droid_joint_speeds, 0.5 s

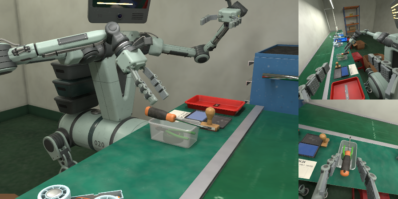R joints 131 92 -114 142 -112 74 53, 480 -321 130, 69 -1 -73, -1 -100 0, 56. L joints 71 48 -32 93 -43 84 -36, 499 116 339, -14 -95 -28, -99 11 9, 116. Torso joints 230. Camera 871 -1003 335, -50 82 -27, 85 52 1

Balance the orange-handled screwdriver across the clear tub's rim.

[0.22, -0.03, 0.39, -0.03, 0.49, 0.37, -0.09, 0.52, 0.00, 0.00, 0.00, 0.00, 0.00, 0.00, 0.00, 0.00, 0.000]
